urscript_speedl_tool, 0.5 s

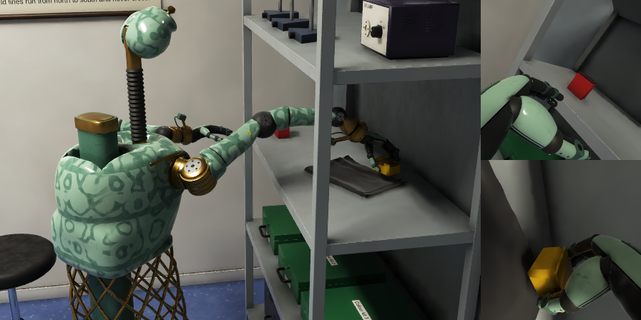R 404 618 1635, 36 84 -40, 86 -13 50, 45, tips 13 10 105, 17 67 105, 3 68 105. L -60 629 1962, 93 18 -32, -32 0 -95, 69, tips 12 2 105, 17 -80 106, 3 -80 105. Camera 665, 0 34 94, 100 1 0

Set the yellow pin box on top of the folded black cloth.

speedl(in_tool([0.002, -0.002, 0.000, 0.00, 0.00, 0.00]), a=5) # right
rq_move(161) # right
set_thumb([0.000, 0.000, 0.000]) # right
set_index([0.000, 0.000, 0.000]) # right
set_middle([0.000, 0.000, 0.000]) # right
speedl(in_tool([0.000, 0.000, 0.000, 0.00, 0.00, 0.00]), a=5) # left
rq_move(35) # left
set_thumb([0.000, 0.000, 0.000]) # left
set_index([0.000, 0.000, 0.000]) # left
set_middle([0.000, 0.000, 0.000]) # left
